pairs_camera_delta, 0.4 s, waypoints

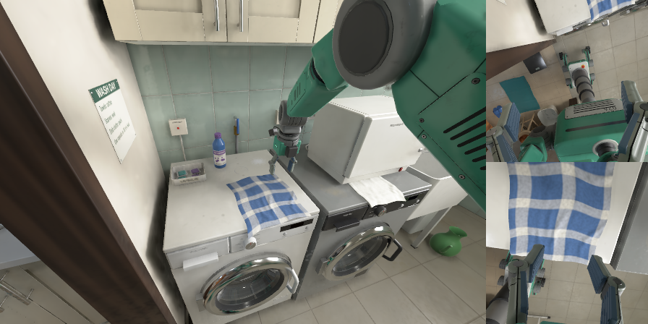R 141 28 647, -3 79 61, 97 -13 20, 60. L -136 -193 164, 0 85 53, 98 -9 15, 116. Base. Head -10 32. Camera 1392, 0 -85 -53

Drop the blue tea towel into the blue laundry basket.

R: position x=-49 y=+71 z=+88 rotation rx=+1.9 ry=-0.9 rz=-0.3 | L: position x=+0 y=+0 z=+0
